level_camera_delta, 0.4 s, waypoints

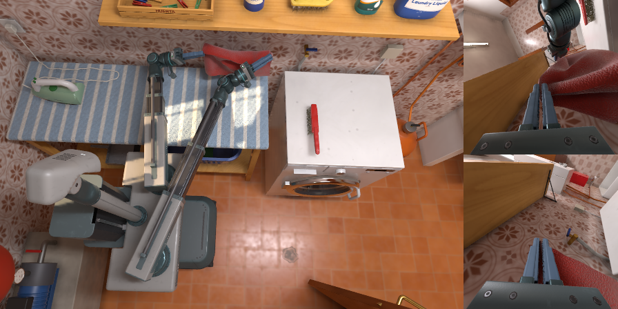R 202 1116 859, 84 -30 45, 40 90 -15, 6. L -112 1115 873, 95 -30 -3, 30 91 28, 5. Camera 1400, 2 95 33, 100 -2 0

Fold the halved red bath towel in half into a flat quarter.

R501481515505497492499 L501482516506497491495
